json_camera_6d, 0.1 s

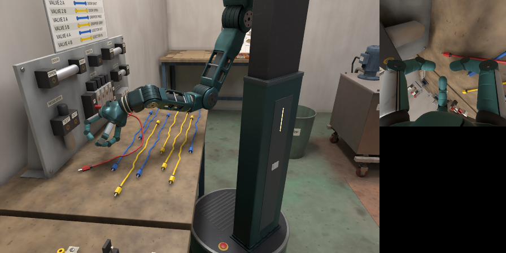R -315 60 874, -52 85 -6, 85 52 -9, 32, tips 0 -25 137, 21 12 136, -21 12 136. Base. Camera 1290, -2 -91 -42
{"arm": {"position": [-0.315, 0.060, 0.874], "rotation": [0.044, 0.101, 0.994, 0.852, 0.516, -0.090], "gripper": 0.032, "thumb": [0.000, -0.025, 0.137], "index": [0.021, 0.012, 0.136], "middle": [-0.021, 0.012, 0.136]}, "base": [0.000, 0.000, 0.000]}

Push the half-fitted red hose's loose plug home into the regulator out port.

{"arm": {"position": [-0.316, 0.066, 0.871], "rotation": [-0.067, -0.018, 0.998, 0.850, 0.522, 0.066], "gripper": 0.032, "thumb": [0.000, -0.025, 0.137], "index": [0.021, 0.012, 0.137], "middle": [-0.021, 0.012, 0.137]}, "base": [0.000, 0.000, 0.000]}
